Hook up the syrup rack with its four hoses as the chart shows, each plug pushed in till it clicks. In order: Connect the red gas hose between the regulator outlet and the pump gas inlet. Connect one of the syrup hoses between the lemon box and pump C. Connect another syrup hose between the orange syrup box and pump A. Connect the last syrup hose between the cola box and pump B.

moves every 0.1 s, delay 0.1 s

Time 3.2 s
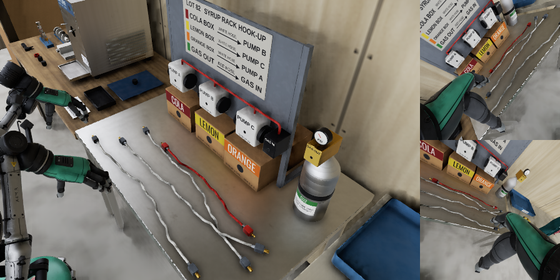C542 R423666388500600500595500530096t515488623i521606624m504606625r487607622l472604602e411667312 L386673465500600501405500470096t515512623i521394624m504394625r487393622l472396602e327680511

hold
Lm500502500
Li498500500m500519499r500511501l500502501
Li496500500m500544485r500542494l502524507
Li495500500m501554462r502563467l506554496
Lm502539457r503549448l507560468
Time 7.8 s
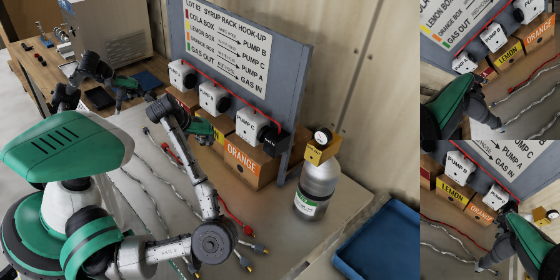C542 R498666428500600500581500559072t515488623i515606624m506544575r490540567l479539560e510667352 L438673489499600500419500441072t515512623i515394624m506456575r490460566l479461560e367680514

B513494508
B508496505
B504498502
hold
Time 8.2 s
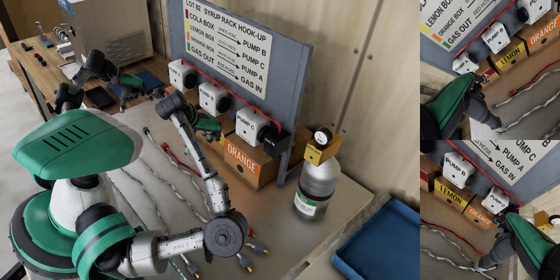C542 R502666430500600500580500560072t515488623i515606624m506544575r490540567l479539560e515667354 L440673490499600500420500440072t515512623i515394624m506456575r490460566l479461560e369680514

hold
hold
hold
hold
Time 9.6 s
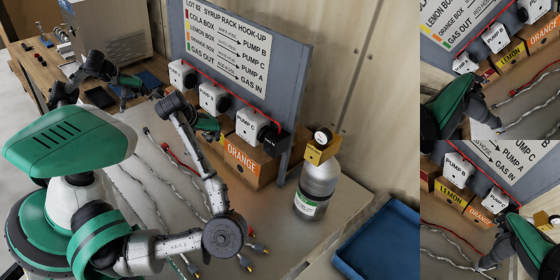C542 R501666430500600500580500560072t515488623i515606624m506544575r490540567l479539560e514664351 L440673490500600500420500440072t515512623i515394624m506456575r490460566l479461560e365677513

R500501500e497490490 Le485488494
Re497489490 L500501500e483487494
Re496489490 Le483485493
Re496488490 Le483485493
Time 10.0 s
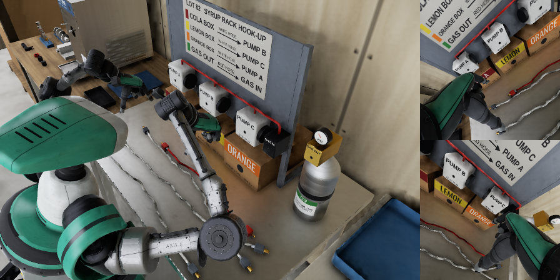C542 R501667430500600500580500560072t515488623i515606624m506544575r490540567l479539560e513659347 L440674490499600500420500440072t515512623i515394624m506456575r490460566l479461560e358671510

Re495485489 L500499500e483482492
Re495487490 Le483483492
Re495486489 Le484481492
Re495486490 Le485481492
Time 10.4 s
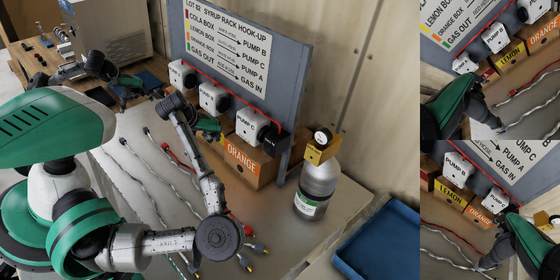C542 R501666430500600500580500560072t515488623i515606624m506544575r490540567l479539560e510653343 L440673490500600500420500440072t515512623i515394624m506456575r490460566l479461560e351664507

Re495487491 Le487483493
Re494486491 L500500500e488482493
Re494484490 Le487479493
Re494485491 Le489480493
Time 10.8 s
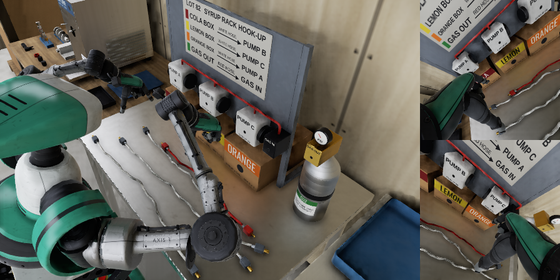C542 R501666430500600500580500560072t515488623i515606624m506544575r490540567l479539560e508647339 L440673490499600500420500440072t515512623i515394624m506456575r490460566l479461560e346656504

Re494485492 Le490481494
Re494484492 Le490480494
Re494485493 Le491481494
Re494484493 Le492480494
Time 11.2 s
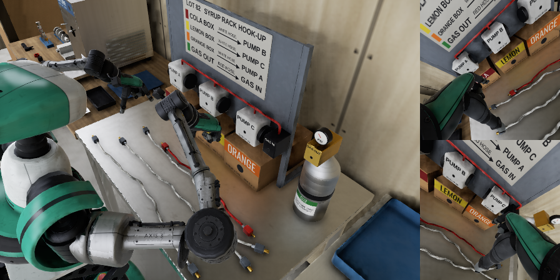C542 R501666430500600500580500560072t515488623i515606624m506544575r490540567l479539560e506640336 L440673490499600500420500440072t515512623i515394624m506456575r490460566l479461560e342648502

Re494482493 Le492479495
Re495484494 Le494481495
R500500499e495486495 Le495483496
R500499500e495486495 L500499500e495483496
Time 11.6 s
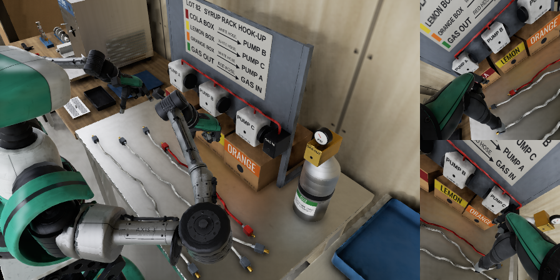C542 R501666430500600500580500560072t515488623i515606624m506544575r490540567l479539560e503634334 L440673490499600500420500440072t515512623i515394624m506456575r490460566l479461560e340639500

Re495484496 Le496481496
Re495484496 Le496481496
Re495484496 Le497481497
R500499499e495484496 Le497482497
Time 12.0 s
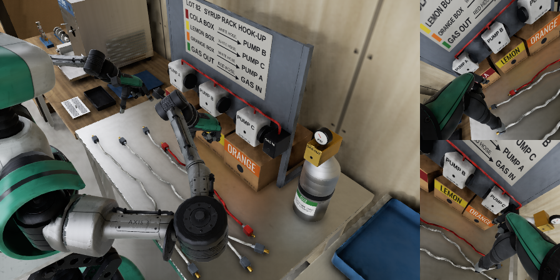C542 R501666430500600500580500560072t515488623i515606624m506544575r490540567l479539560e501627332 L440673490499600500420500440072t515512623i515394624m506456575r490460566l479461560e338632499

Re496487497 L500499500e498485497
R500499500e497490498 Le498488498
Re498492499 Le499490499
Re498492499 Le499492499
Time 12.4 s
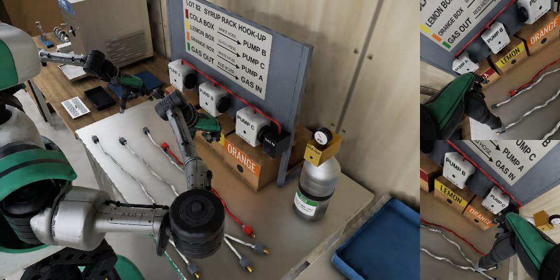C542 R501666430500600500580500560072t515488623i515606624m506544575r490540567l479539560e500622331 L440673490499600500420500440072t515512623i515394624m506456575r490460566l479461560e337626498

R500498500 L500498500
Re499494499 Le499493499
Re499496499 Le500494499
hold
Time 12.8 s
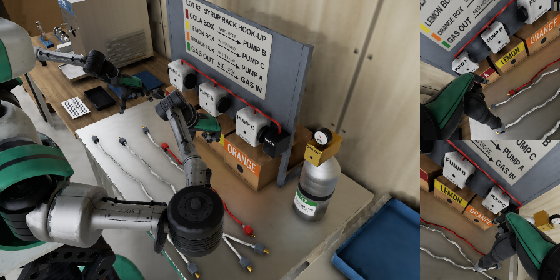C542 R501666430500600500580500560072t515488623i515606624m506544575r490540567l479539560e499620331 L440673490500600500420500440072t515512623i515394624m506456575r490460566l479461560e337623497

hold
hold
hold
hold
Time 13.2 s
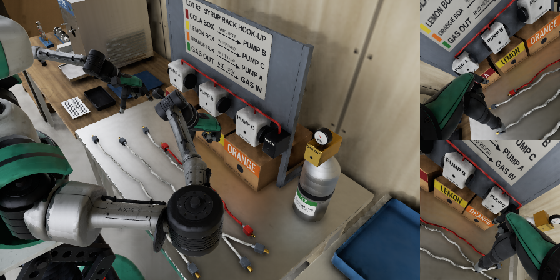C542 R501666430500600500580500560072t515488623i515606624m506544575r490540567l479539560e499620331 L440673490500600500420500440072t515512623i515394624m506456575r490460566l479461560e337623497

hold
R504506490496500497500t500503501i500497501 L501503498504500503500t500497501i500503501
R509514479491500493500t500509502i500492502 L503508496509500507500t500491502i500508502
R514520470487499490500t500511501i500489501 L505513494513500510500t500489501i500511501
R516523465486499489500t500512500i500488500 L506516494514500511500t500488500i500513500
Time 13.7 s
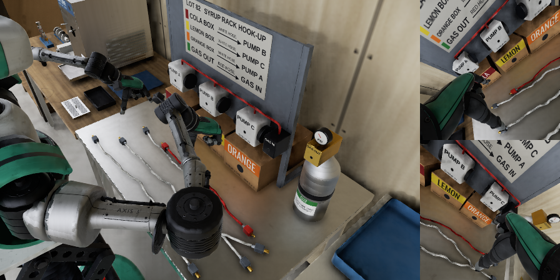C542 R504670424506599492580500560063t515494625i515599625m506544575r490540567l479539560e499620328 L441676490493599509420500440063t515506625i515401625m506456575r490460566l479461560e344626499

R518525463485499488500t500510500i500489500e498500487 L506517494515500511500t500490500i500511500
R518525464485500488500t500511500i500488500 L506517493515501511500t500489500i500512500
R517526465485500488500t500513500i500487500 L506518494515501512500t500487500i500513500
R517529466484499488500t500511500i500488500 L507520496516500512500t500489500i500512500
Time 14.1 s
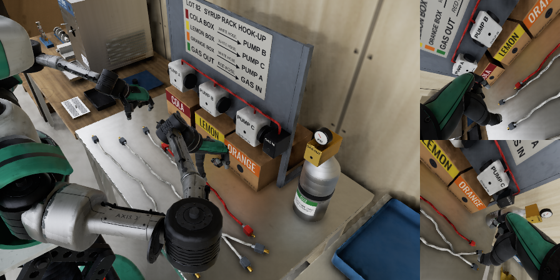C542 R512680408523593471579500561040t515508625i515583625m506544575r490540567l479539560e498622323 L443683488478593529420500440041t515492625i515417625m506456575r490460566l479461560e360631500

R520534468484499488500t500510500i500489500 L510525499516500511500t500490500i500511500e540511495
R523539472486500488500t500509500i500495500 L514531501515500511500t500491500i500505500
R523544481489500490500t500498500 L519538506513500509500t500499499i500504499
R524547491491499493500t501509498i501487497m500500498r500500498l500501499e501516516 L523544509509501507500t501485497i502518496m500500498r500500498l500500498
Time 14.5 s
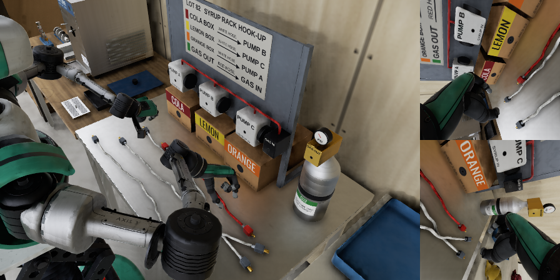C542 R521695395537580452579500562022t515521625i516572625m506544574r490540567l479539560e497627324 L447694489463579549420500440022t515479625i515428625m506456575r490460566l479461560e377638496

R524547504495499496500t500502500i500498500m500500499r500500499e501516524 L524547514505501504500t500498500i500501500m500500499r499500500l501500500
R523545514t500508499i500494499 L523547517t501489498i501508498m500500499r500500499l500500499
R520540517t499499500i499505501m500500501r500500501l500500501 L519542516t499504501i498491502m500500501r500500501l500500501
R517533514 L515534511i499494501
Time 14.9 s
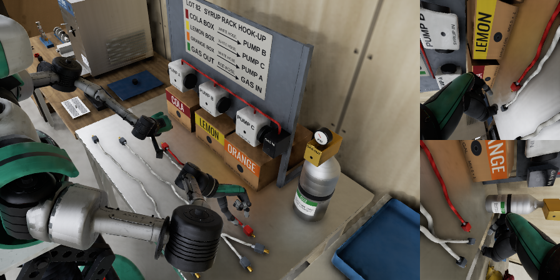C542 R531715396541574447578501562014t515525624i516566625m506544573r490540566l479540559e497635334 L457713495459573554420499440009t516471623i516437624m506456573r490460565l479461559e386646490

R510518508 L509519506
R504506503
Lt500501500
hold
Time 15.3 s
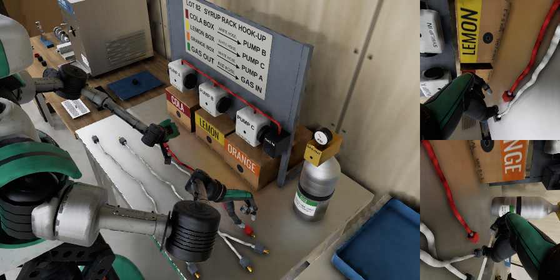C542 R535722399541574448578500562019t515523624i515570625m506544574r490540566l479539560e497638338 L460720497460574554420500440018t515476624i515430625m506456574r490460566l478461560e388648488

R499499501500500500500
hold
R500504499 L500506501
R499513497 L500516503e504504497
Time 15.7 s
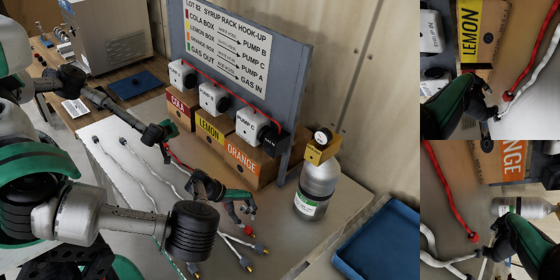C542 R535722399542574448578500562019t515523624i515570625m506544574r490540566l479539560e497638338 L460720497460574554420500441018t515476624i515430625m506456574r490460566l478461560e388648488

R499519497 L499521503
R499518499e498507507 L499519502
R499514500 L499515501
R500512500 L499513500
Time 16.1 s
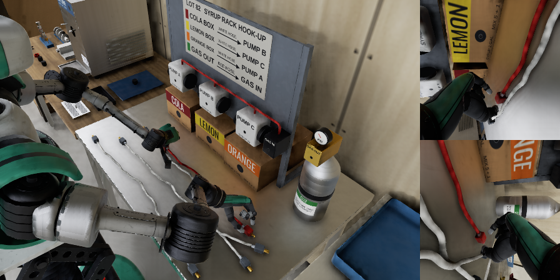C542 R535729398541574448578500562019t515523624i515570625m506544574r490540566l479539560e496641340 L460728498460574554420500441018t515476624i515430625m506456574r490460566l478461560e389651486

R499510500 L499510499
R499505500 L499505499
hold
hold
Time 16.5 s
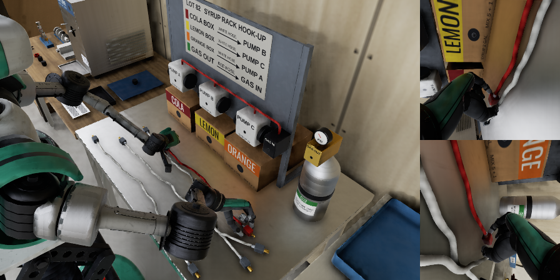C542 R534732399541575448578500562019t515523624i515570625m506544574r490540566l479539560e495643341 L459732498460574554420500441018t515476624i515430625m506456574r490460566l478461560e390652485

hold
Rt500504500i500496500 Lt500495500i500504500
hold
Rt500504500i500496500 Li500504500
Rt500503500i500496500 Lt500496500i500504500
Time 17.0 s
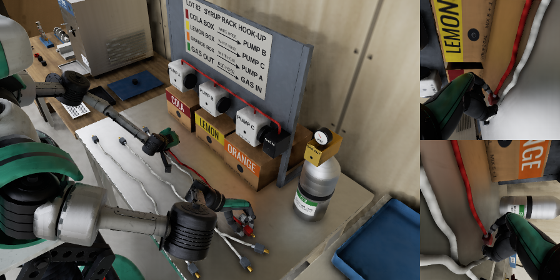C542 R534732398541575448578500562014t515526624i515567625m506544574r490540566l479539560e495643341 L459732498460574554420500441013t515472624i516433625m506456574r490460566l478461560e390652485

Rt500503500i500496500 Li500504500
Rt500503500i500495500 Lt500497500i500504500
Rt500503500i500495500 Lt500496500i500499500
Rt501507498i501492497r500500499l500500499 Lt501493498i501508498
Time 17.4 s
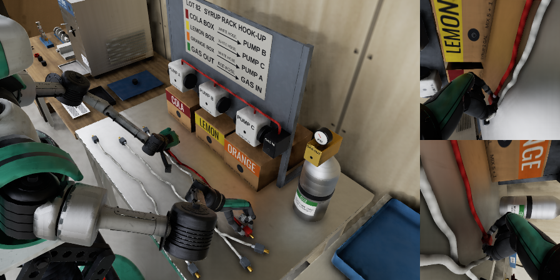C542 R535732398542575448578500562010t515529624i515563626m506544574r490540566l479539560e495643341 L459732498460574554420500441010t515470625i515436626m506456574r490460566l478461560e390652485

Rt502524492i504477490m500500497r500500497l500500498 Lt502476492i504524491m500500497r500500497l501500498
Rt504538482i507465480l501500497 Lt505463482i507538481
Rt505541479i508463478m500500497r500500497 Lt506459478i508541476m500500497r500500497l501500497
Rt506541479i508462478m500500497r500500497l501501498 Lm500500497r500500497
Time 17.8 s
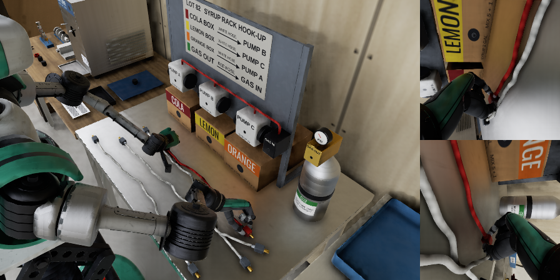C542 R535732398541575448578500562007t515531624i516561625m506544572r490540564l479540557e495643341 L459732498460574554420500441006t515468624i516437625m506456572r490460564l479461558e390652485

Rm500500497r500500497l501500498 Lm500500497r500500497l500500498
Rm500500497r500500497l500500498 Lt506460478i509541476m500500497r500500497l500500498
Rm500500497r500500497l500500498 Li509542476m500500497r500500497l500500498
R499492501500498500500 L502492498500501500500
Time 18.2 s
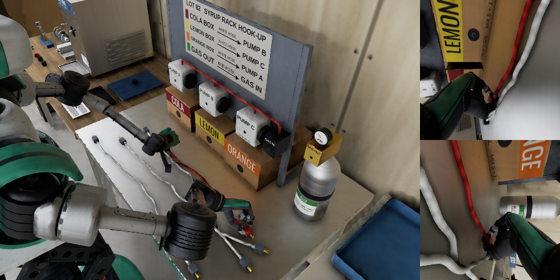C542 R535732398541575448578500562006t515531624i516561625m506544568r490540560l479540555e495643341 L459732498460574554420500441005t515466624i515437625m506456568r490460560l479461555e390652485

R498477502500495500500m500500497r500501497l500501498 L507479493500504500500t506460478m500500497r500499497l500499498
R498464502500490500500 L513468486500508500500
R501457499500486500500m500500497l500501498e506472471 L518465477500513500500m500500497l500499498e504484506
R503456495500484500500e504470466 L523465470500517500500e508483504
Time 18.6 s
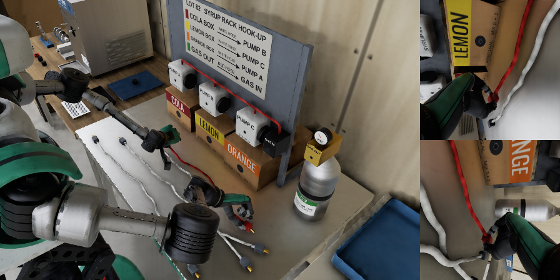C542 R534722399547574452571500570006t515531624i516561625m506544565r490541557l478541552e497635333 L463723494465574557415500448005t515466624i515437625m507456565r490459557l478460553e390648487

R504459493500483500500m500501498r500501499l500501499e500472462 L525467467500518500500m500499498r499499499l500499499e510485502
R504462493500482500500 L526468466500518500500e511487500
R505462493500482500500 L527468466500519500500e512487499
R506462492500483500500r499502499 L526468466500519500500r500498499e512486499
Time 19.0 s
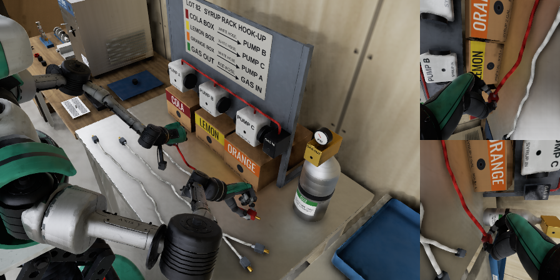C542 R536704397558574466551500586007t515531624i516561625m506545562r490542556l478542551e496624316 L474709480481574564404500472006t515466624i515437625m507455562r490458556l478459551e394641488

R506464492500483501500 L524469465500519500500e512487498
R506464494500483501500 L523470465500518500500e512487497
R505463495500483500500 L524471467500518500500e513486496
R505463495500483500500 L526471467500519500500e513486496
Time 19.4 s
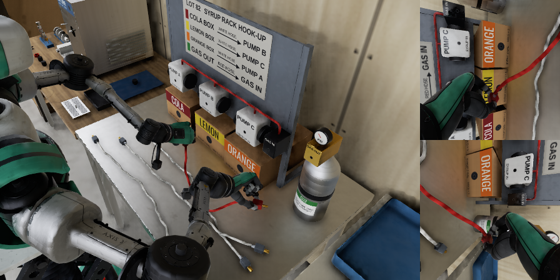C542 R539689395564574481528500596007t515531624i516561625m506545562r490543556l478542551e489618302 L485696465499574568400500499006t515466624i515437625m507455562r490457556l478458551e400636486

R505463495500482500500 L527471467499519500500e513486495
R506464495500482500500 L528471467499519500500e514485493
R508465495500483501500 L529470469500519499500e514485492
R510467494500483501500 L529471471500518499500e514485492
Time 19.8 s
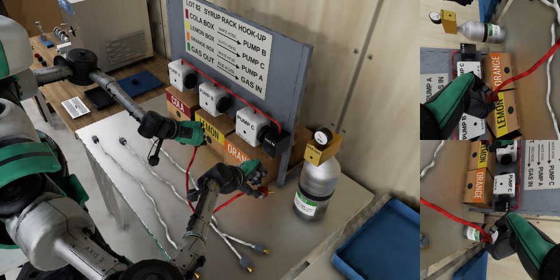C542 R541674393567574498502500600007t515531624i516561625m506545562r490543556l478542551e483616292 L498684451517574565404499526006t515466624i515437625m507455562r490457556l478458551e406629483

R511467494500483500500 L529473473499518500500
R511467495500482500500 L529476474499519500500
R512468496500482500500 L530478476499518499500
R513470499500482500500 L533481479500517499500
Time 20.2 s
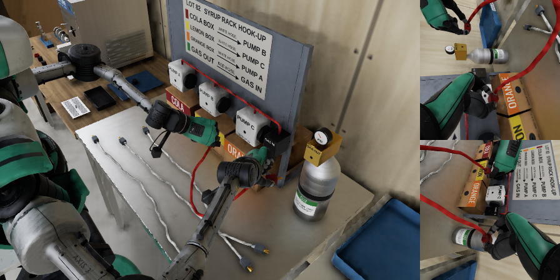C542 R546660392565574515477500597007t515531624i516561625m506545562r490543556l478542551e480616289 L511673439534574558414500551006t515466624i515437625m507455562r490457556l478458551e412624479

R515473501500482500500 L536484480500517500500
R520477505500482501500 L539489484499516500500e518491480
R527484510500483501500 L543496489499515499500
R530490514500484500500 L542501493499513499500
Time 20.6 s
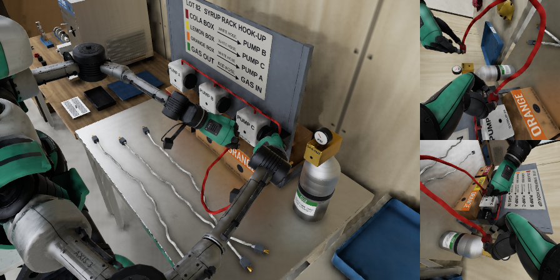C542 R553649393559575531453500588007t515531624i516561625m506545562r490543556l478542551e486612296 L527667431547574548428500570006t515466624i515437625m507455562r490457556l478458551e419621470

R529496515500486500500 L536502496500511499500
R521498512500491500500 L524501498500508499500
R509499506500496499500 L511501499
hold
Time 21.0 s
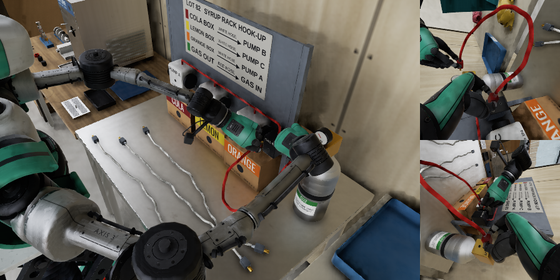C542 R564648399552575541439500579007t515531624i516561625m506545562r490543556l478542551e492610308 L541668429553574541439500579006t515466624i515437625m507455562r490457556l478458551e425622462

hold
R499499499
hold
hold
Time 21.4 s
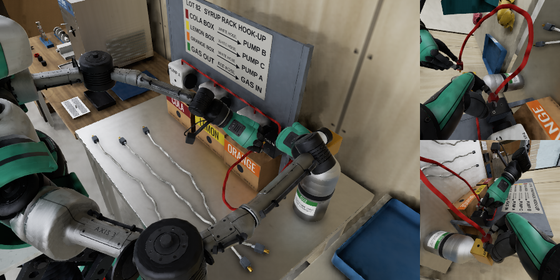C542 R563647399553574541439500579007t515531624i516561625m506545562r490543556l478542551e492610307 L540668428554574541439500579006t515466624i515437625m507455562r490457556l478458551e425622462

L500501501
hold
hold
hold
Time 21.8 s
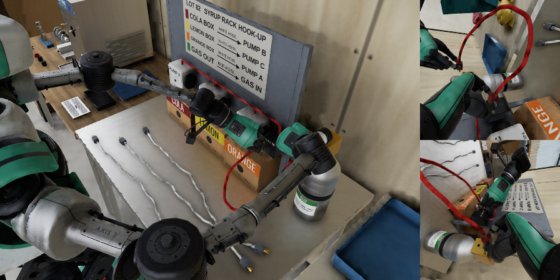C542 R563647399553574541439500579007t515531624i516561625m506545562r490543556l478542551e492610307 L540668429554574541439500579006t515466624i515437625m507455562r490457556l478458551e425623462

hold
R501508500499500501500 L500507501499500502500
R502517500499500502500 L501515502498501503500
R503522501498500503500e504501507 L503519503497502503500
R504521502 L504518505497501503500
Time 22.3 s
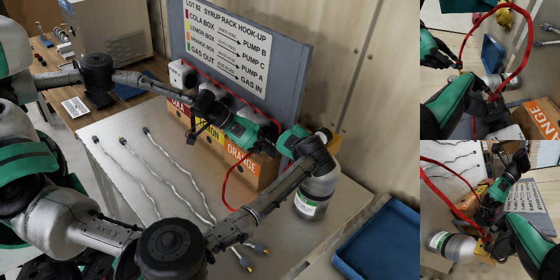C542 R564652399551576540439500579007t515531624i516561625m506545562r490543556l478542551e493611309 L541672429552576539440500580006t515466624i515437625m507455562r490457556l478458551e425626460

R505514503499500501500 L504512506
R506507503 L504506505
R505502503 L505501504
R503500503 L504500502
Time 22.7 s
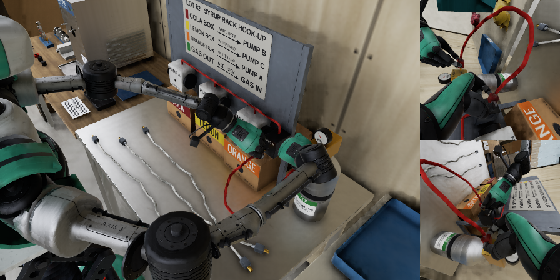C542 R566657400550577539439500579007t515531624i516561625m506545562r490543556l478542551e495612313 L543677431551578537440500580006t515466624i515437625m507455562r490457556l478458551e426628457

hold
Rt507540479
L500499500
hold
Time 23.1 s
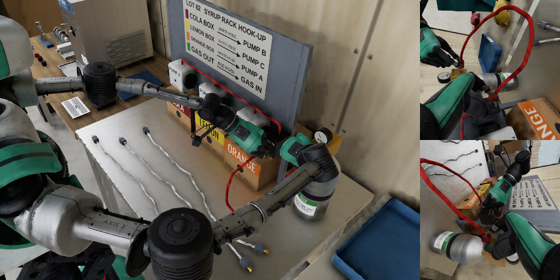C542 R567658400550577539439500579007t515531624i516561625m506545562r490543556l478542551e495612313 L544677432551578537440500580006t515466624i515437625m507455562r490457556l478458551e427628457

hold
hold
L500499500
L499498499
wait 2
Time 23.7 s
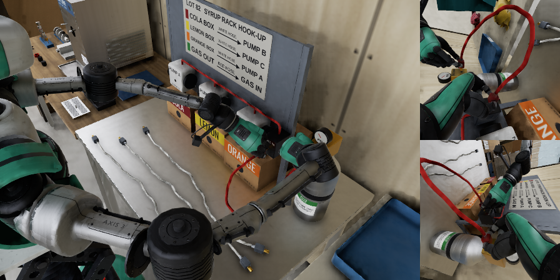C542 R567657400550577539439500579007t515531624i516561625m506545562r490543556l478542551e495612313 L544677431551578537440500580006t515466624i515437625m507455562r490457556l478458551e426628457

hold
L500501501
L499502501
L499503500
L499502500
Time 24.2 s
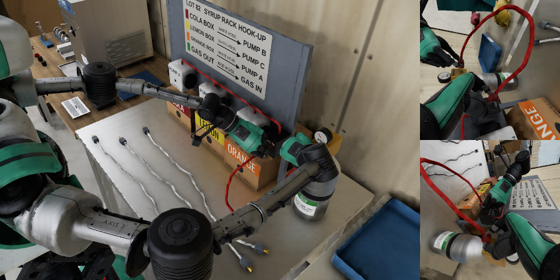C542 R567657400550577539439500579007t515531624i516561625m506545562r490543556l478542551e495612313 L543677432551578537440500580006t515466624i515437625m507455562r490457556l478458551e426628457

L499501500
hold
L500500500
hold
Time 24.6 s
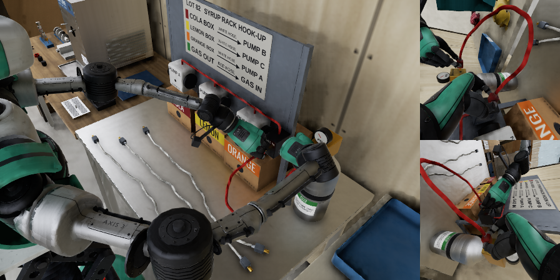C542 R567657400550577539439500579007t515531624i516561625m506545562r490543556l478542551e495612313 L543678432551578537440500580006t515466624i515437625m507455562r490457556l478458551e426629457

hold
hold
R500500502 L502500500
R501501503 L504501500
R502501504 L504501501
